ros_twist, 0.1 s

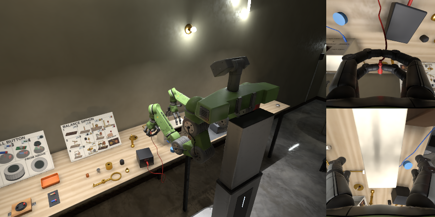R 641 -33 196, 0 0 -100, -100 -1 0, 126, tips 18 -84 140, 18 84 141, -18 84 141, -18 -84 140. L 515 252 212, 26 0 -97, 0 100 0, 0, tips 18 6 129, 18 -3 129, -18 -10 129, -18 10 129. Base. Camera -627 841 1085, 76 -46 -45, -52 -85 -1

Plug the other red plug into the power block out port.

right_twist: {linear: {x: -0.010, y: 0.001, z: -0.102}, angular: {x: 0.00, y: 0.00, z: 0.00}}
right_gripper: {position: 0.126}
right_thumb: {thumb_x: 0.000, thumb_y: 0.000, thumb_z: 0.000}
right_index: {index_x: 0.000, index_y: 0.000, index_z: 0.000}
right_middle: {middle_x: 0.000, middle_y: 0.000, middle_z: 0.000}
right_ring: {ring_x: 0.000, ring_y: 0.000, ring_z: 0.000}
left_twist: {linear: {x: 0.000, y: 0.000, z: 0.000}, angular: {x: 0.00, y: 0.00, z: 0.00}}
left_gripper: {position: 0.000}
left_thumb: {thumb_x: 0.000, thumb_y: 0.000, thumb_z: 0.000}
left_index: {index_x: 0.000, index_y: 0.000, index_z: 0.000}
left_middle: {middle_x: 0.000, middle_y: 0.000, middle_z: 0.000}
left_ring: {ring_x: 0.000, ring_y: 0.000, ring_z: 0.000}
cmd_vel: {linear: {x: 0.000, y: 0.000}, angular: {z: 0.00}}
